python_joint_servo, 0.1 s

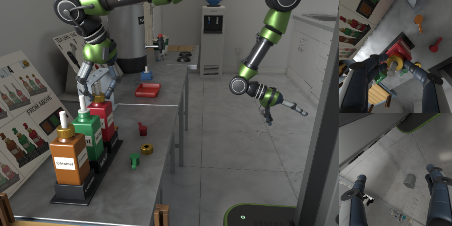R joints -5 -5 32 18 -101 35, 17 -206 734, -65 -15 -75, 69 -52 -50, 126, tips 0 -75 146, 12 74 147, -12 74 147. L joints -3 35 45 21 -103 44, 637 174 954, 13 11 -99, -75 -64 -17, 33, tips 0 26 145, 12 -24 147, -12 -25 147. Torso joints 822. Base. Camera 348 871 1217, 12 -91 -41, -99 -12 -2
right.servo_j([-0.093, -0.082, 0.557, 0.316, -1.769, 0.618])
right.gripper.move(0.126)
right.move_thumb(0.000, -0.075, 0.146)
right.move_index(0.012, 0.074, 0.147)
right.move_middle(-0.012, 0.074, 0.147)
left.servo_j([-0.046, 0.616, 0.793, 0.358, -1.795, 0.761])
left.gripper.move(0.033)
left.move_thumb(0.000, 0.026, 0.145)
left.move_index(0.012, -0.024, 0.147)
left.move_middle(-0.012, -0.025, 0.147)
torso.move(0.822)
base.move(0.000, 0.000, 0.000)

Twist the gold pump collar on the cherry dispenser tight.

right.servo_j([-0.093, -0.082, 0.556, 0.316, -1.769, 0.618])
left.gripper.move(0.015)
left.move_thumb(0.000, 0.016, 0.142)
left.move_index(0.012, -0.015, 0.144)
left.move_middle(-0.012, -0.016, 0.144)
